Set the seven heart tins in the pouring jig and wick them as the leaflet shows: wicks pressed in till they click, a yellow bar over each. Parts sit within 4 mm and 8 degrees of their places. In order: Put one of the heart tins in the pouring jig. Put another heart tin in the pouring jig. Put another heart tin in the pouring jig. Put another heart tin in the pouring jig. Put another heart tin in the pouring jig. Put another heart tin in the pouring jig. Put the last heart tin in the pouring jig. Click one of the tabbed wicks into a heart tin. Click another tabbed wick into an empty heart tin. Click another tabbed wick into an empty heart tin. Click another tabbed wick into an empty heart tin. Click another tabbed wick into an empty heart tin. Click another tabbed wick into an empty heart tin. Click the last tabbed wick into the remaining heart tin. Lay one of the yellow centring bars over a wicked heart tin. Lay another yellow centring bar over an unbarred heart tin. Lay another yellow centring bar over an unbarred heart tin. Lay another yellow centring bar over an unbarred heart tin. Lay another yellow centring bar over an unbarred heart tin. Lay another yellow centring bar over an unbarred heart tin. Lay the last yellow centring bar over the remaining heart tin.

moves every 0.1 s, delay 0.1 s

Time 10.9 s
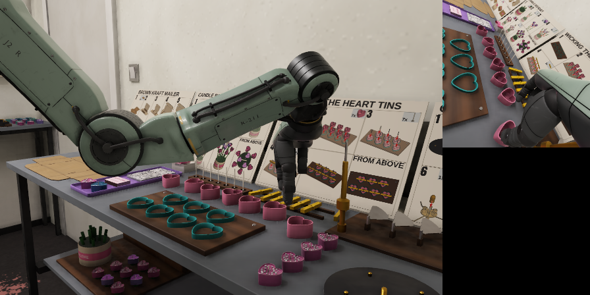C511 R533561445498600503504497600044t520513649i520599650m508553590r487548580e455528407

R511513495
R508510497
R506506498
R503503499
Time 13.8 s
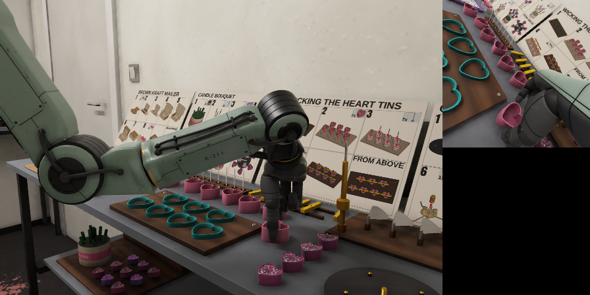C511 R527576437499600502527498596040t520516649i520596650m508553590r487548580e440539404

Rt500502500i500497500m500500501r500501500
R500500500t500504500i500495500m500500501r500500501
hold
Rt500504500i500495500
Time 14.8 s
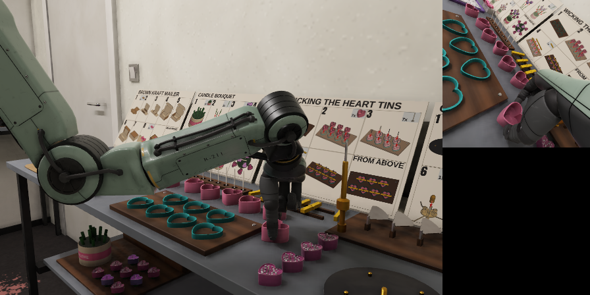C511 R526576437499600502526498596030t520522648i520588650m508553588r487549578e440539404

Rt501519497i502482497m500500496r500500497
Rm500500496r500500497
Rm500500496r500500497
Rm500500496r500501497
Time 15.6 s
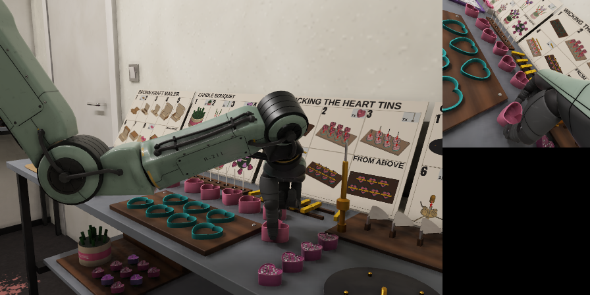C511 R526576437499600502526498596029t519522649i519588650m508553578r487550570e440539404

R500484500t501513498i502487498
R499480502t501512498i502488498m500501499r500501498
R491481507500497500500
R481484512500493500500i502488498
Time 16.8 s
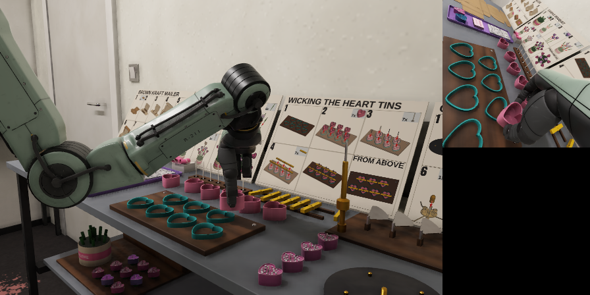C511 R503565454499600501496499600030t519521649i519588650m508554576r487551567e432543409

R488505509501495500500
R492509506
R495509503
R498508501500500501500
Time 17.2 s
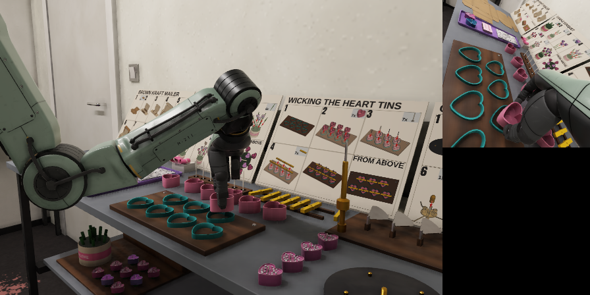C511 R498568457499600502490498600030t519521649i519588650m508554576r487551567e429544411

R500505501
hold
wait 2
R500501499
R500502499
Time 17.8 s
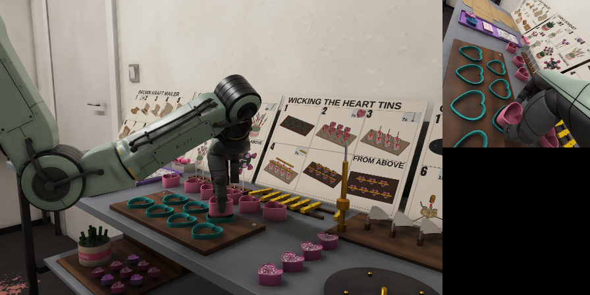C511 R497570458498600502490498600030t519521649i519588650m508554576r487551567e428545411

R500504499
R500505500
R500505500
R500504500
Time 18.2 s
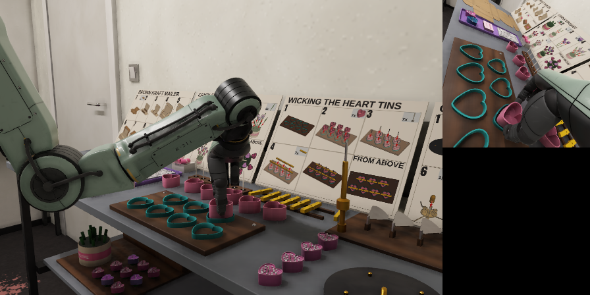C511 R498571457498600502490498600030t519521649i519588650m508554576r487551567e427545410

R500504500
R500504500
R500503500
hold
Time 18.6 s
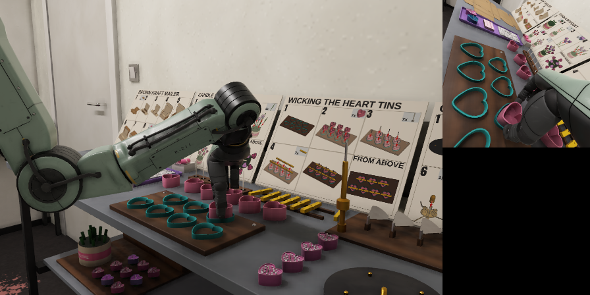C511 R497573458498600502490498600030t520522649i519588650m508554576r487551567e427545410

R499501500
R499502500
hold
R500500500
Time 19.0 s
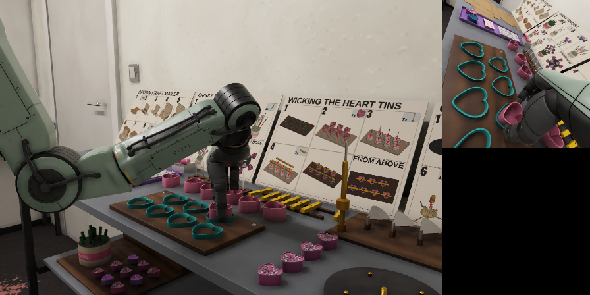C511 R497573458498600502490498600030t519522649i519588650m508554576r487551567e426545410

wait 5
Rt500508499i501493499
Rt500502500i500498500
Rt500499500i500501500
hold
Rt500499500i500501500
Rt500499500
Rt500497500i500503500
Rt500493500i500507500m500499504r500499504
Rt500494500i500508500m500498508r500498506
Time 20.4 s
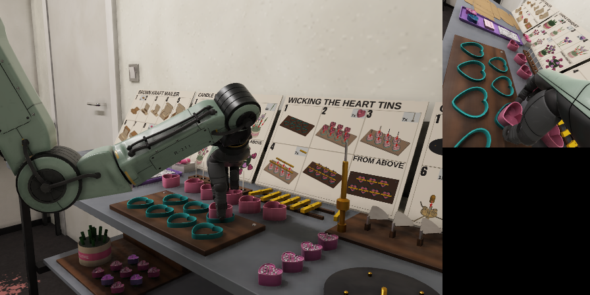C511 R497573458498600502490498600035t519518649i519592650m508554576r487551567e427545410

Rt500497500i500505500m500498509r500500508
Rm500500507r500499507
Rm500501506r500499506
R500498500r500498504
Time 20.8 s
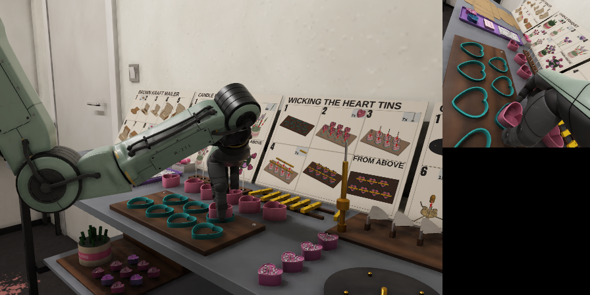C511 R497573458498600502490498600042t519514649i519598650m508552586r487550576e427545410

R500493500m500500503
R501487500r500500501
R501481499r500500501
R502478499500501500500
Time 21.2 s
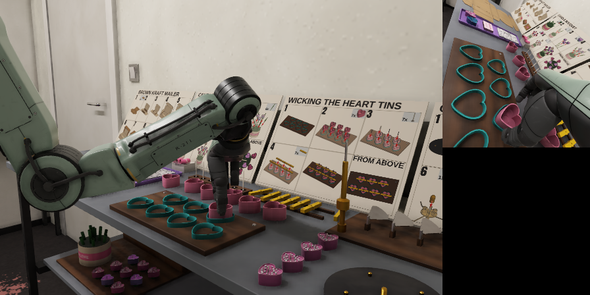C511 R498569457498600502490498600042t519514649i519598650m508552589r487548579e427545410

R506482500500506500500
R508489501500512500500
R507495502500515500500
R506498502500517500500
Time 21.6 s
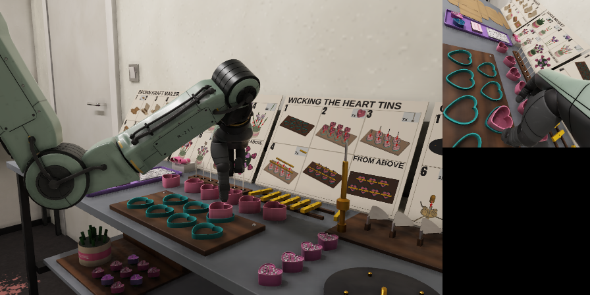C511 R500563457499600502503498600042t519514649i519598650m508552589r487548580e430544411

R507499503500517500500
R509499503500517500500
R510499503500518499500
R510500503500518499500
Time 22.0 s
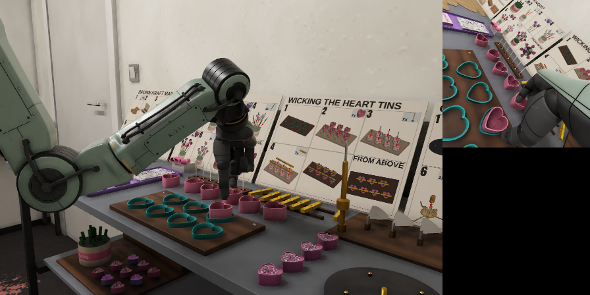C511 R504562459499600502529498596042t519514649i519598650m508552589r487548580e427545411

R509500502500517499500
R509500502500517500500
R509500503500518500500
R510500503500518499500
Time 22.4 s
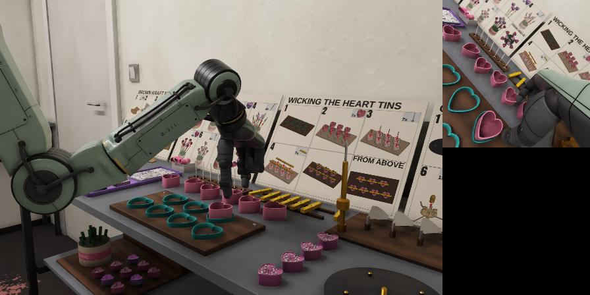C511 R509562459499600502554499584042t519514649i519598650m508552589r487548580e424546411

R509501502500517499500
R508501502500517499500
R509501503500517499500
R509500504500517499500
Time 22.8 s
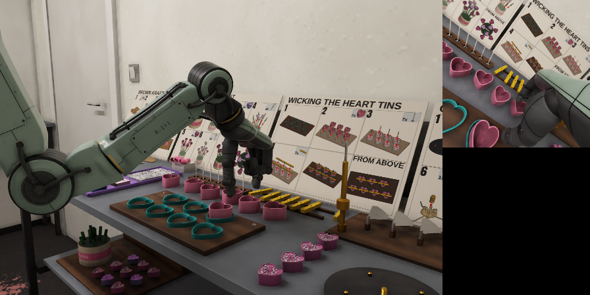C511 R513562460500600502574498567042t519514649i519598650m508552589r487548580e421547412

R509500503499518500500
R509500503499518500500
R510499502500517499500
R510499502500517499500
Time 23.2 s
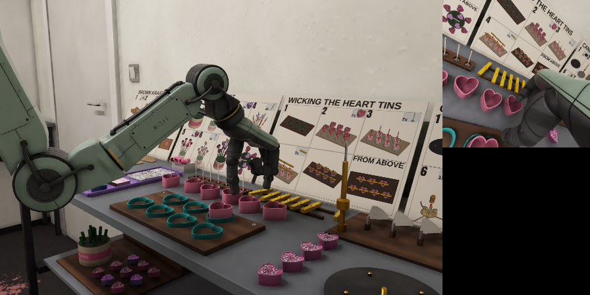C511 R517562461501600502590499544042t519514649i519598650m508552589r487548580e421547415

R510500502500517500500
R509500503500517500500
R509500502499518499500
R509500502499518499500
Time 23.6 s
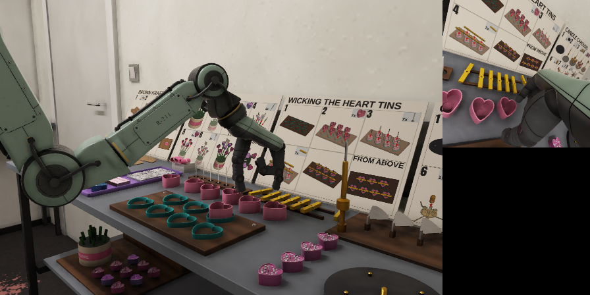C511 R522562462501600502598498519042t519514649i519598650m508552589r487548580e423546418

R509500503500517500500
R510500503500517500500
R509500503500517500500
R508499503499517499500
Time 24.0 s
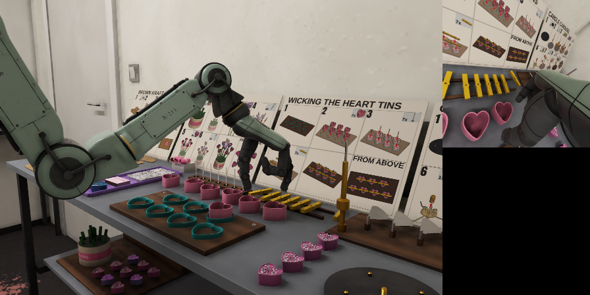C511 R526563462502600501600498492042t519514649i519598650m508552589r487548580e426544423

R506499502499517499500
R504501502500515500500
R505502501500513500500
R506504502499510500500
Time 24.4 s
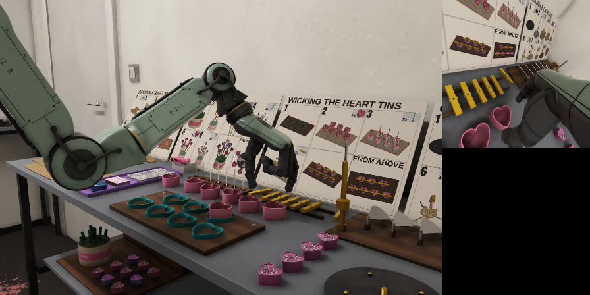C511 R528563463502600501595498468042t519514649i519598650m508552589r487548580e430541427

R506509502500505500500
R505514501
R503512500500500500500
R501508500
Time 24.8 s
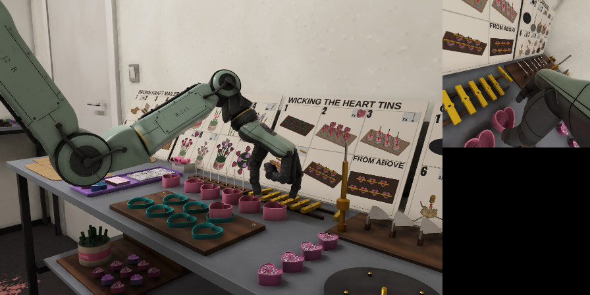C511 R531567464502600500592498462042t519514649i519598650m508552589r487548580e431540429

R500505500
hold
hold
R499500500
R499505500
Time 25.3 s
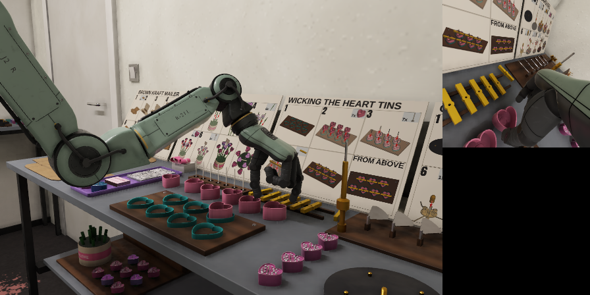C511 R531569464502600500592498462042t519514649i519598650m508552589r487548580e431540429

R500509500
R501512499
R501513499
R501511499
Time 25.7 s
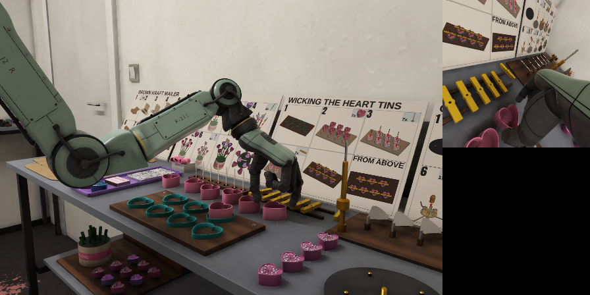C511 R531572463502600500592498462042t519514649i519598650m508552589r487548580e430541428

R500506499
R500503500
hold
hold
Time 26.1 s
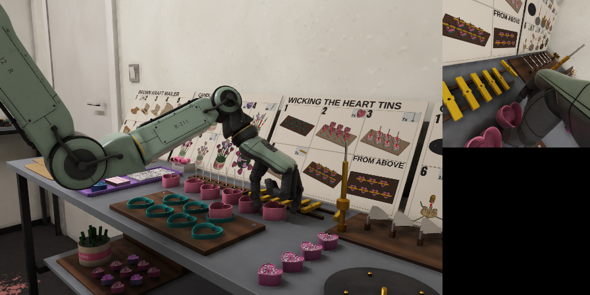C511 R531576463502600500592498462042t519514649i519598650m508552589r487548580e429541428

Rt500502500i500498500
Rt500505500i500495500
hold
Rt500505500i500495500
Rt500504500i500494500
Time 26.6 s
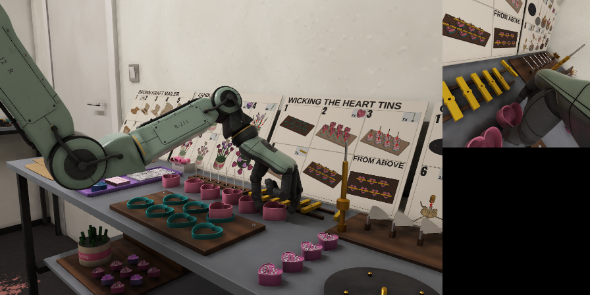C511 R531576463502600500592498462036t519518649i519593650m508552589r487548580e429541428

Rt500504500
Rt500504500i500494500
Rt501502500i501497500
Rt501505499i501494499m500500498r500500498
Rt501509498i502490498m500500496r500500496
Rt500510498i501490498
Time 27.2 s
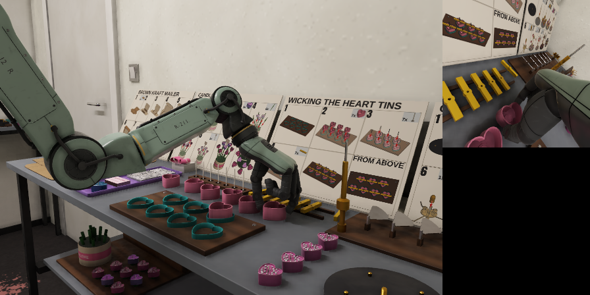C511 R531576463502600500592498462031t520521649i520589650m508552588r487548579e429541428

Rt500512498i501489498m500500496r500500496
Rm500500496r500500497
Rm500500496r500500497
Rt501511499m500500496r500501497
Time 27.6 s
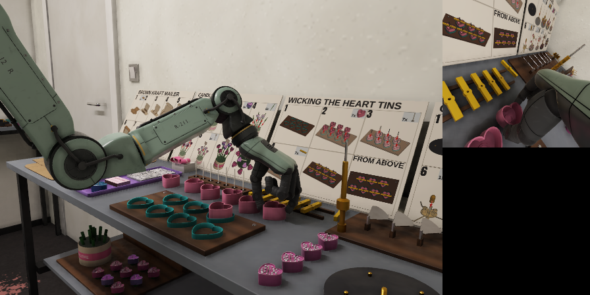C511 R531576463502600500592498462030t519521648i520588650m508552583r487548574e429541428

R500498500
R500493500m500500496r500501497
R500486500
R501479500m500501497r500501497
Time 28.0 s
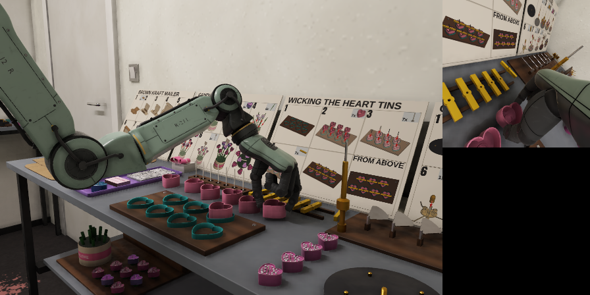C511 R531574463502600500592498462030t519521649i520588650m508552579r487549571e430541428

R499474499
R491475494500498500500
R482480487500497500500m500501499r500502499
R473489480499496500500
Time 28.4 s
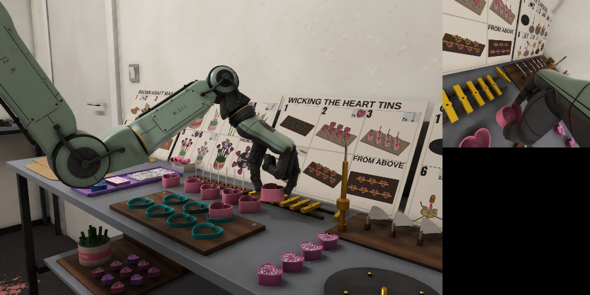C511 R528563461503600501593498463030t519521649i520588650m508553577r487550568e431540428

R468496476499494501500
R467500474500494501500
R468501472500494501500
R467501473500494501500
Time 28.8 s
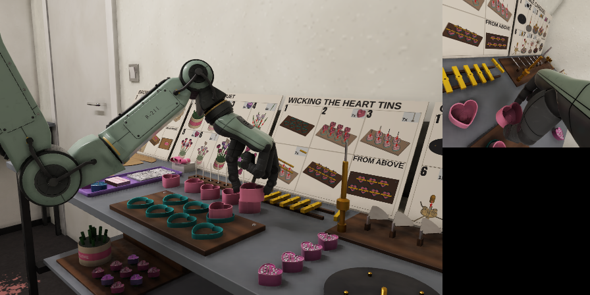C511 R515561451503600501596498471031t519521649i520588650m508554576r487552568e420546420

R466501475500494501500
R468501476499494501500
R471500478499495501500
R474501480500495500500
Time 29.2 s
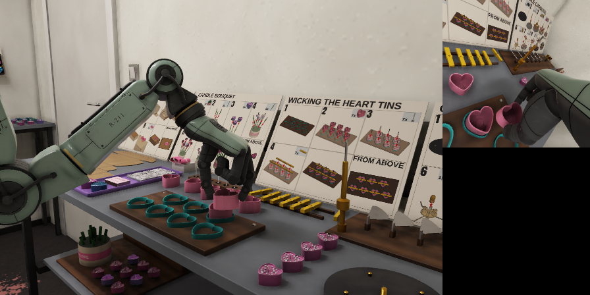C511 R501561440502600500598498480031t519521649i520588650m508554576r487552568e406551411

R478503483500495500500
R485508488
R492513494
R497514498
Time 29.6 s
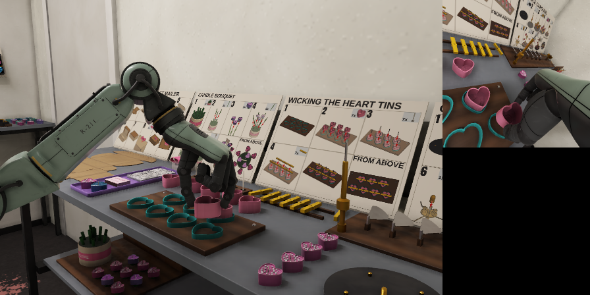C511 R493563434503600501599497485031t519521649i520588650m508554576r487552568e395552405

R499511499500500501500
hold
R500501500
hold
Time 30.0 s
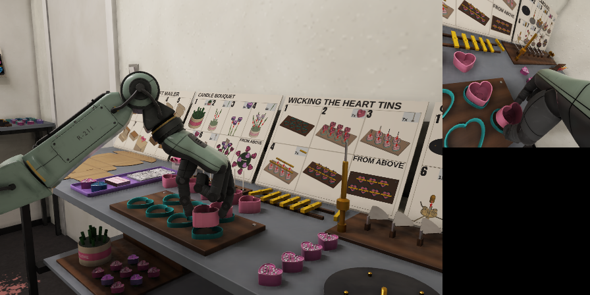C511 R492567433502600501599498485031t519521649i520588650m508554576r487552568e392553404

hold
R501501500
R502504500
R502505500
R501506500500501500500
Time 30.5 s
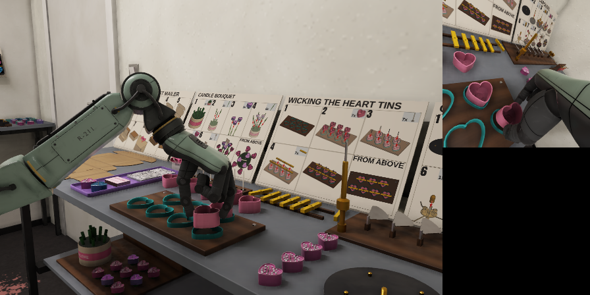C511 R493568433502600501599498485031t519521649i520588650m508554576r487552568e392553404

R500506500
R500505500
R501505500
R501506500
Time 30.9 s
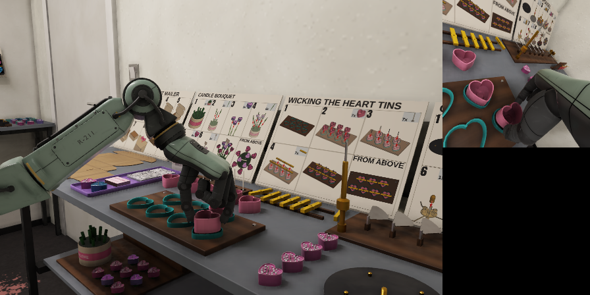C511 R493570433502600501599498484031t519521649i520588650m508554576r487552568e391553404

R500505499
R500499500
hold
hold
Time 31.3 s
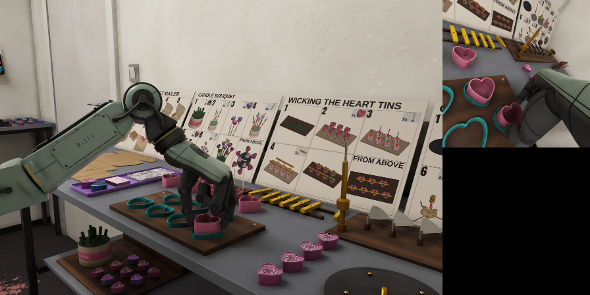C511 R493572433502600501599498484031t519521649i519588650m508554576r487552568e391553403

hold
hold
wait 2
R499500500
R499501500
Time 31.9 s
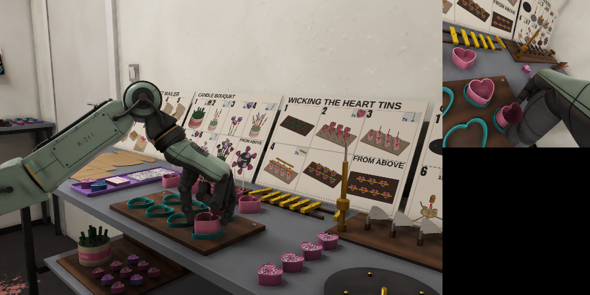C511 R493571433502600501599498484031t519521649i519588650m508554576r487552568e391553403

hold
R499501501
R499502501
R500502500
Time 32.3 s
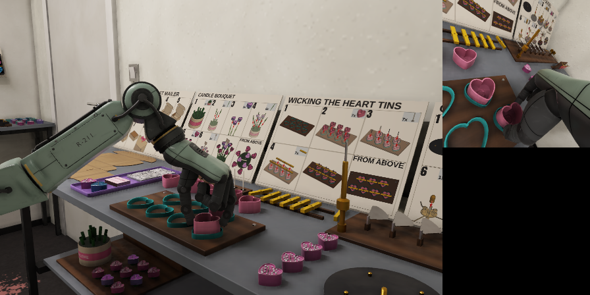C511 R493572434502600501599498484031t519521649i519588650m508554576r487552568e390553403

R500502500t502512499i501491499
R500502500
hold
hold
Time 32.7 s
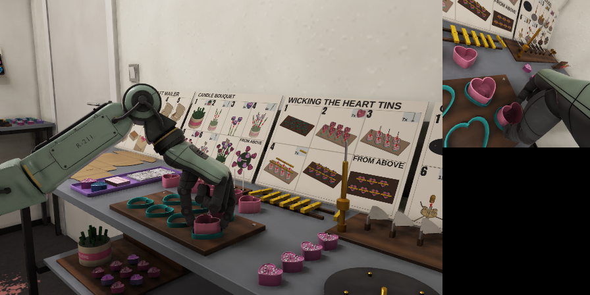C511 R493573434502600501599498484030t520522649i519589650m508554576r487552568e390553403

R500501500
R500502499
hold
R500500500
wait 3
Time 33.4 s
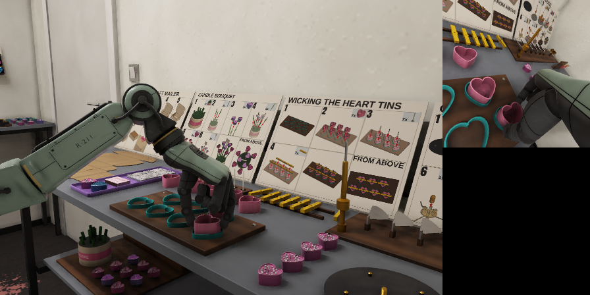C511 R493573434502600501599498484031t520521649i519589650m508554576r487552568e390553403

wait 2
Rt500510498
Rt500505499i500495499
Rt500499500i500501500
hold
Ri500501500
Rt500499500i500501500
Rt500499500i500502500
Rt500495500i500505500m500500501r500499501
Rt500493500i500507500m500499506r500498505
Rt500495500m500500507r500497508
Rm500500507r500497508
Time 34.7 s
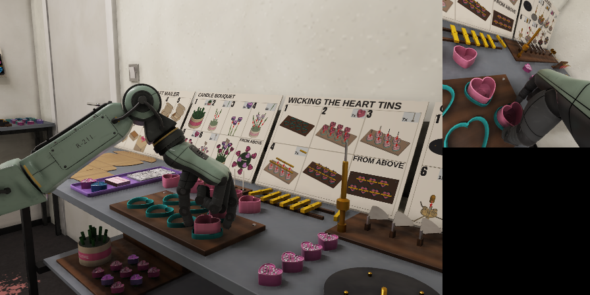C511 R493573434502600501599498484041t520515649i519596650m508553579r487550570e390553403

Rm500500507r500499506
Rm500499506r500500504
Rm500499505r500500503
hold
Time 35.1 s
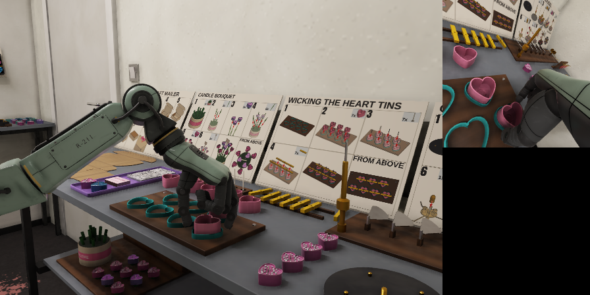C511 R493573434502600501599498484043t520514649i519598650m508553588r487549578e390553403

hold
R499494500
R499488500
R500481501
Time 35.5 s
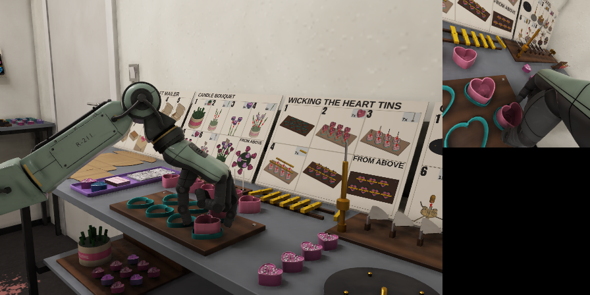C511 R492571433502600501599498484042t520514649i519598650m508553589r487548580e390553403

R502478505
R508483515500501500500
R514491525500502500500
R518498530500503500500
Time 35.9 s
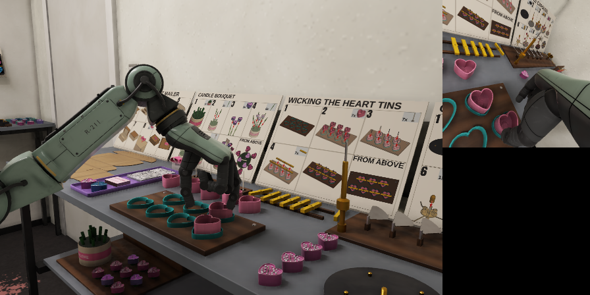C511 R495563438502600501599498483042t520514649i519598650m508553589r487548580e396552406

R520501531499503500500
R520500531500503500500
R520499531501503500500
R520499533500503500500
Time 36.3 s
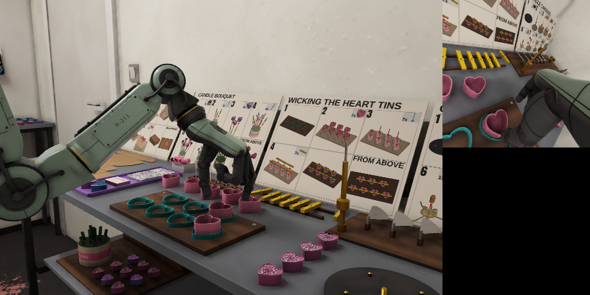C511 R503563452502600500598498478042t520514649i519598650m508553589r487548580e407550414

R521499535500502500500
R520499533500502499500
R518499530501503499500
R515501525
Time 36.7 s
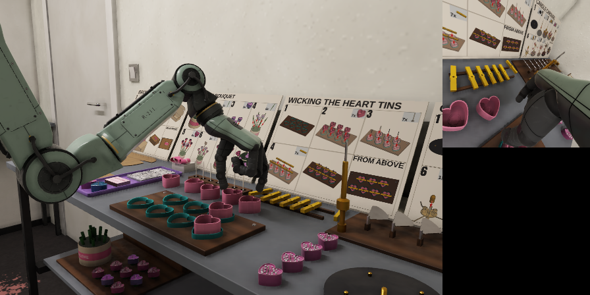C511 R512563466502600500597498474042t520514649i519598650m508553589r487548580e418546424

R511504521500502500500
R507509514
R504512508
R501513503
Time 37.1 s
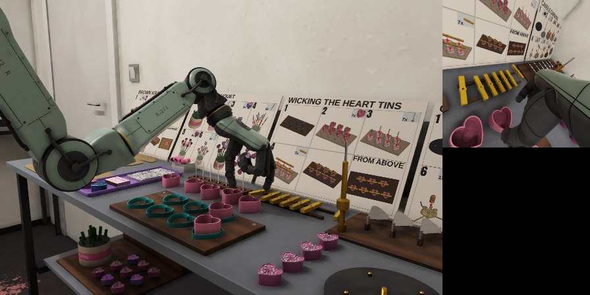C511 R517566474501600499596498472042t520514649i519598650m508553589r487548580e424543430

R500510500
hold
R500502500
hold
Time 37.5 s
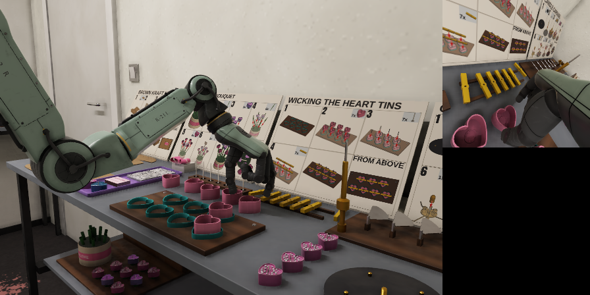C511 R517569475502600500596498472042t520514649i519598650m508553589r487548580e423543430

R500500500
R500500500
R500504500
R500508501
R500510501
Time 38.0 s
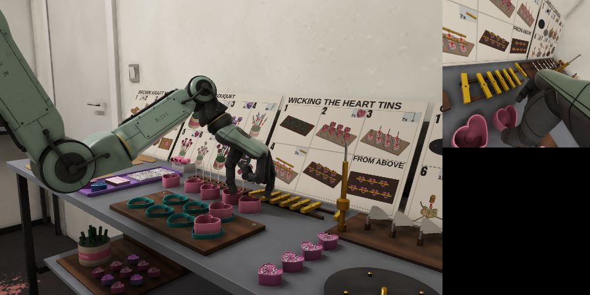C511 R517570475502600500596498472042t520514649i519598650m508553589r487548580e423543429

R500510501
R500509501
R501506501
R501502500
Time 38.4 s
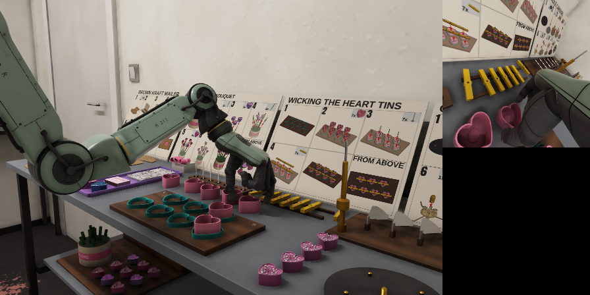C511 R517575475502600500596498472042t520514649i519598650m508553589r487548580e422544429

hold
Rt499502500i500498500
Rt499505500i500495500
Rt500505500
Rt500505500i500495500
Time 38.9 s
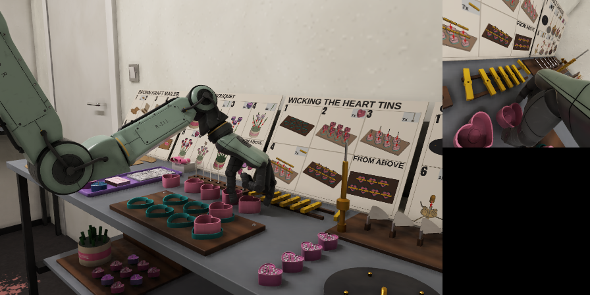C511 R517575475502600500596498472040t519515649i519596650m508553589r487548580e422544429

Rt500504500i500495500
Rt500504500i500495500
Rt500504500i500494500
Rt500500499i500499500
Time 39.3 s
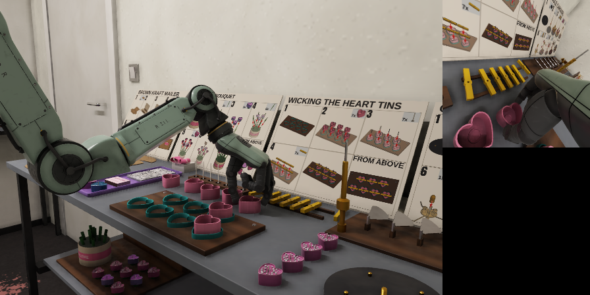C511 R517575475502600500596498472032t519521649i519590650m508552589r487548580e422544429

Rt501504499i501495499m500500499r500500499
Rt501508499i501492499m500500496r500500497
Rt501511499i502490498r500500496
Ri501491499m500500496
